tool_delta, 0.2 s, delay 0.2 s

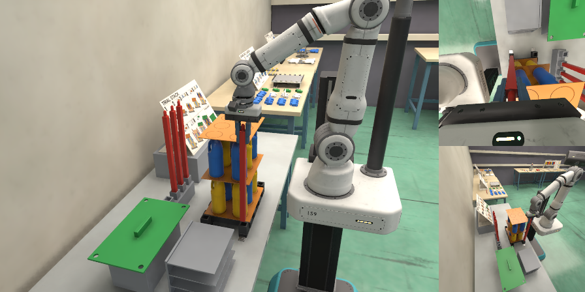R 59 461 997, -2 100 0, -94 -1 33, 19. Base. Camera 868, -2 43 90, 100 5 0

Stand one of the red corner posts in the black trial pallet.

R501500507500500499494 B500500500
